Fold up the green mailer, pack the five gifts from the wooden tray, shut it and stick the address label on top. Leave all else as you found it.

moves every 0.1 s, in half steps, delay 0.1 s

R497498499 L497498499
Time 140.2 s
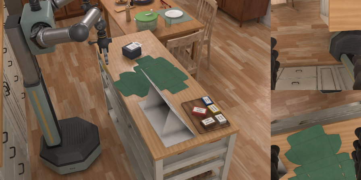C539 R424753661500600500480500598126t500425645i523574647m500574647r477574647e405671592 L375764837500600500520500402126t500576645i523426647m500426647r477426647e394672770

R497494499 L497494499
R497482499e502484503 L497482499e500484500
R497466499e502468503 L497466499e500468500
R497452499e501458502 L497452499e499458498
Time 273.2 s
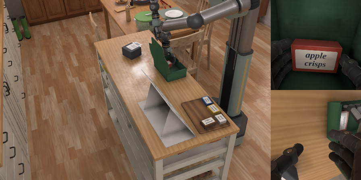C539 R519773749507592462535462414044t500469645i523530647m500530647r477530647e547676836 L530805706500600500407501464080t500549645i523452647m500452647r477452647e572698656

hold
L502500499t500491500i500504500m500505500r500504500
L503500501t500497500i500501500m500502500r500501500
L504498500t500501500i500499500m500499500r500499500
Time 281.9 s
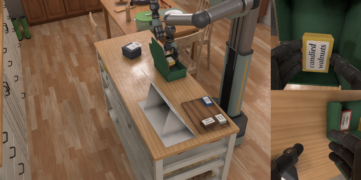C539 R519773749507592462535462414044t500469645i523530647m500530647r477530647e546675836 L535787692500600500407501464045t500533645i523470647m500470647r477470647e575687637

hold
hold
hold
hold
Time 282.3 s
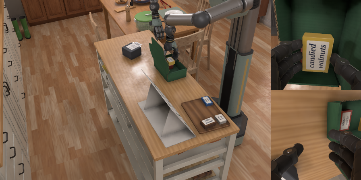C539 R519773749507592462535462414044t500469645i523530647m500530647r477530647e546675836 L536787692500600500407500464045t500533645i523470647m500470647r477470647e575687637

L505522501
L505548504500502500500
L504570502e497536523
L500574500
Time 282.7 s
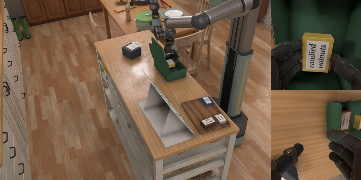C539 R519773749507592462535462414044t500469645i523530647m500530647r477530647e546675836 L536794692501600500406501465045t500533645i523470646m500470647r477470647e575690638

L501564497
L503548498
L503532498
hold
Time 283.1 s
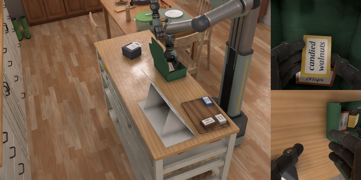C539 R520772749507592462536462414044t500469645i523530647m500530647r477530647e546675836 L536803692501600502406501465045t500533645i523473645m500470647r477471644e575696641

hold
hold
L503512493
L504496488493500500500
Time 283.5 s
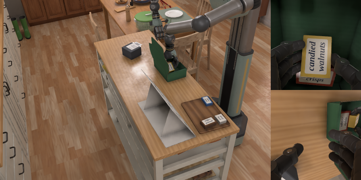C539 R519773749507592462535462414044t500469645i523530647m500530647r477530647e546675835 L535803692501600502406502465045t500532645i523473645m500470647r477471644e575696641

L507494484481500495500
L508498483469500491500
L506504491465500489500
L504510502463500490500
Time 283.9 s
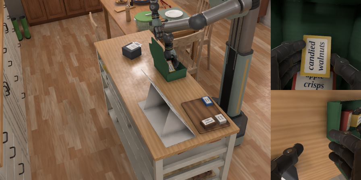C539 R519773748507592462535462414044t500469645i523530647m500530647r477530647e546675836 L536803689508598485406503465045t500532645i523474645m500469647r477470646e572695653

L501514506465500489500
L500514507469498491500i500502500m500508498r500508498
L500508512481500495500
L499504517
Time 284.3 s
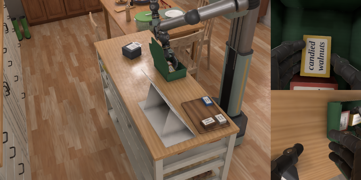C539 R518773749507592462535462414044t500469645i523530647m500530647r477530647e546675836 L536806690515593465407502464045t500532645i523474645m500469647r477470647e571699673

L497504518
L497504518
L501504509
L504502500
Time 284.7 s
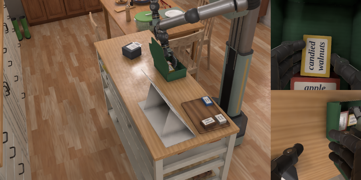C539 R519773748507592462535462414044t500469645i523530647m500530647r477530647e546675836 L535806693516592464406502465045t500532645i523474645m500470647r477470646e572701683

hold
hold
hold
L503504498t500491499i500501501m500506499r500506499
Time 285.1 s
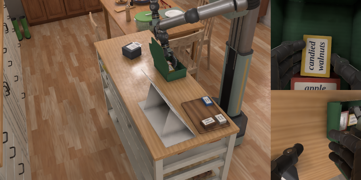C539 R519773749507592462535462414044t500469645i523530647m500530647r477530647e546675836 L535806693515592463406502465045t500532645i523474645m500470647r477470646e572701682

Lt500497500i500500501m500502500r500502500
L503502498t500501500i500499500m500499500r500499500
L503496498
L502474496i500498500m500499500r500499500
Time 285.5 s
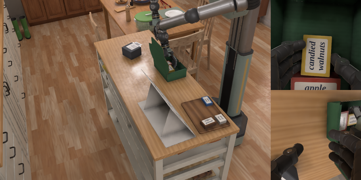C539 R519773749507592462535462414044t500469645i523530647m500530647r477530647e546675836 L535806694515592464406502465048t500534645i523474645m500468647r477469647e572701682

L501448495501498502500t500501500i500498500m500499500r500499500e486458473
L505420490502498503500t500503500i500496501m500497500r500497500e478428457
L515406479504496502500t500507500i500491501m500493500r500494500e482412436
L529434445510488505500t500508500i500489501m500492499r500492500e496432385
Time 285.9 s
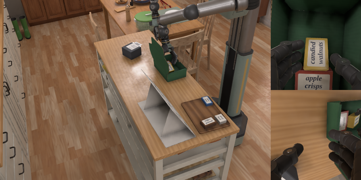C539 R519773749507592462535462414044t500469645i523530647m500530647r477530647e546675836 L535793692514593465407500464051t500535645i523471645m500467647r477467647e569692675

L545474412518480510500t500505500m500494499e514466339
L551494392523476511500i500494501e541482318
L551492380524474513500m500499500e565486318
L554490381524474516500e585488329
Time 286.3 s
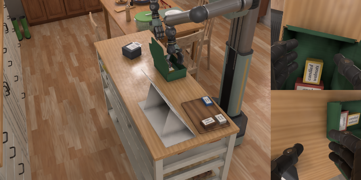C539 R518773748507592462535462414044t500469645i523530647m500530647r477530647e546675836 L544787673510597480413499450063t500541645i523461647m500460647r477460647e572681642

L559490385524472516500e607492341
L562494390520464514500e617498365
L566500385515456509500e625502386
Re497506495 L571508386510446505500e621508410
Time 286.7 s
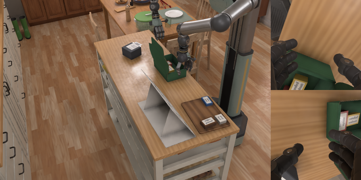C539 R519773749507592462535462414044t500469645i523530647m500530647r477530647e547675836 L556786648502600497428499430064t500541645i523460647m500460647r477460647e595679607

L571512386505436504500e616504429
L572514391501430502500
L570510392500428500500
L571512394500428500500
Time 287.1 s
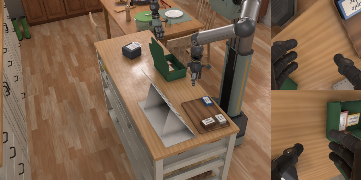C539 R519773748507592462535462414044t500469645i523530647m500530647r477530647e547676836 L571789623500600500470500405064t500541645i523460647m500460647r477460647e622680590

L574516394500428500500
L564514412499442498500e576500486
L546510437499458498500e544496495
L525506464500474500500
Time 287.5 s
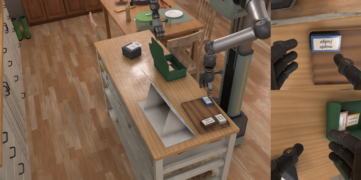C539 R519772748507592462535462414044t500469645i523530647m500530647r477530647e547676836 L585792603500600500518500402064t500541645i523460647m500460647r477460647e644681584

hold
hold
hold
hold
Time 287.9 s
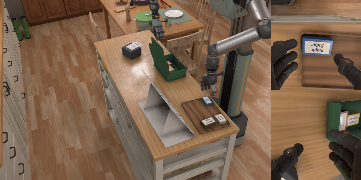C539 R519773748507592462535462414044t500469645i523530647m500530647r477530647e546675836 L587793599500600501526501403064t500541645i523460647m500460647r477460647e648681584

hold
L499514498t500503500i500498500m500498500r500498500
L493530497t500506500i500494500m500495500r500494500
L492546495t500509500i500491500m500491500r500491500
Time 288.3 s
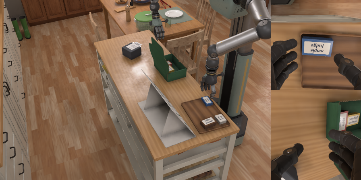C539 R519773748507592462535463414044t500469645i523530647m500530647r477530647e546675836 L587795599500600501525501403065t500542645i523459647m500459647r477459647e647681584

L492554495t500509500i500491500m500491500r500491500
L496548498m500494500
L500534500
L503516501498500501500
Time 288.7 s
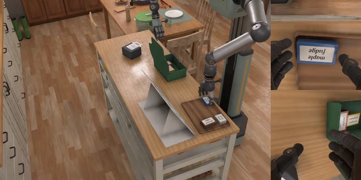C539 R519773748507592463535463414044t500469645i523530647m500530647r477530647e546675836 L585806598500600501525501403083t500551645i523450647m500450647r477450647e641686585

L503504501
hold
hold
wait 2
L501498502
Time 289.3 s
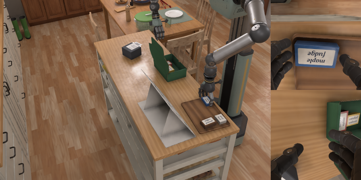C539 R519773748507592462535462414044t500469645i523530647m500530647r477530647e546675836 L585807598500600500525500403084t500552645i523450647m500450647r477450647e641687585

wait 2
L501500502t500495500i500502500m500503500r500503500
L501502502t500493500i500506500m500506500r500507500
L501500502t500494500i500509500m500510500r500510500
Lt500495500i500510500m500504500r500505500
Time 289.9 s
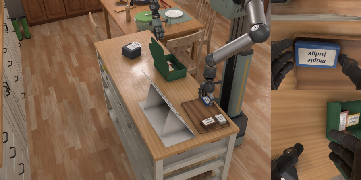C539 R519773748507592462535462414044t500469645i523530647m500530647r477530647e546675836 L585807598500600500525500403075t500547645i523454647m500454647r477455647e640687585

L503496501t500494500i500498500m500505500r500505500
L503492501t500502500i500499500m500501500r500501500
L504474502t500497500i500502500m500503500r500503500
L501452506500502500500t500492499i500506499m500505499r500506499
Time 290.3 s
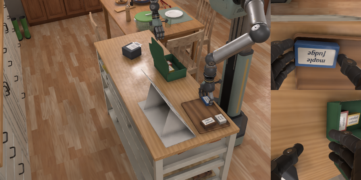C539 R519773748507592462535462414044t500469645i523530647m500530647r477530647e546675836 L585806598500600500525500403073t500547645i523455647m500456647r477456647e641687585

L489436521500514500500t500489499i500507499m500506499
L476434541500530500500t500488499i500508500m500507500r500509500e481472500
L458452570500550500500t500488499i500507500m500507500r500512500e446478507
L447474591499564498500i500506500m500507500r500515499
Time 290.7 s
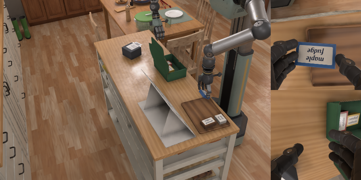C539 R519773748507592463535463414044t500469645i523530647m500530647r477530647e546675836 L581793604499600500509500400063t500543645i523463646m500462646r477456647e642682585

L439480600499570498500t500488499
L439476603500570500500t500489499
L443476603500570500500t500490499m500505499r500512499
L447478601500570500500t500491499r500511499e403486545
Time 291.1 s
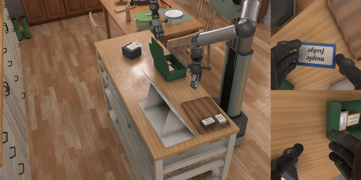C539 R518773748507592463535462414044t500469645i523530647m500530647r477530647e546675836 L568789626500600500458500409063t500543645i523467646m500462647r477457647e623680589

L445482599500564500500t500492499i500499500m500504499
L444486600500558500500t500493499
L445494606502548499500
L449500608502540499500
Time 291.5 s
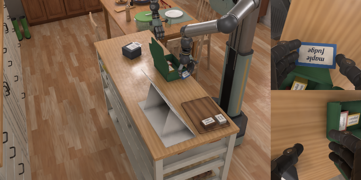C539 R519773749507592462535462414044t500469645i523530647m500530647r477530647e547675836 L555786648500600500421500439063t500544645i523466646m500463646r477457647e602678601

L448502607501534502500t500491500e421506581
L454500601501528502500e429502583
L466502579501522502500
L478504556501516502500t500490499m500504500r500511499
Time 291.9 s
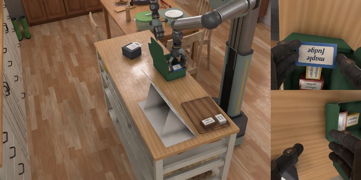C539 R518773749507592462535462414044t500469645i523530647m500530647r477530647e547675836 L543786673501600500408501462064t500544645i523466646m500463646r477457647e583680621

L492506526t500489499i500501500m500505500r500512499
L499502505
Lt500501500i500494500m500497500r500498500
Lt500504501
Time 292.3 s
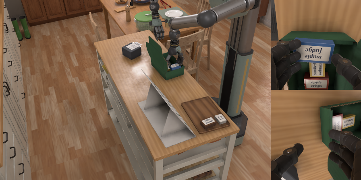C539 R519773749507592462535462414044t500469645i523530647m500530647r477530647e547675836 L541787677501600500406501465051t500535644i523466646m500466646r477467646e581680625

L503498501500500500500i500493501
L503498501i500494500
Li500496500
Lt500501500i500497500
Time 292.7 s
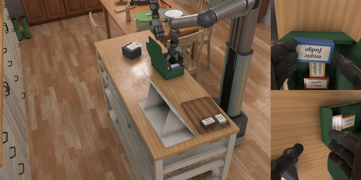C539 R519773749507592462535462414044t500469645i523530647m500530647r477530647e547675836 L541787677501600500406501465061t500540645i523460647m500461646r477461646e580680625

hold
Lt500506499m500492500r500492500
Lt500506500
Lm500492500r500492500
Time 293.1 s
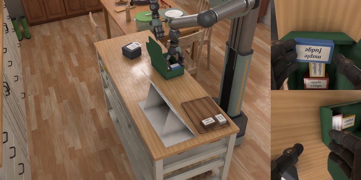C539 R519773749507592462535462414044t500469645i523530647m500530647r477530647e547675836 L541787677501600500406501465067t500542645i523458647m500458646r477458646e580680625

Lm500492500r500492500
Lm500493500r500493500
Lm500494500r500494500
Lm500495500r500495500
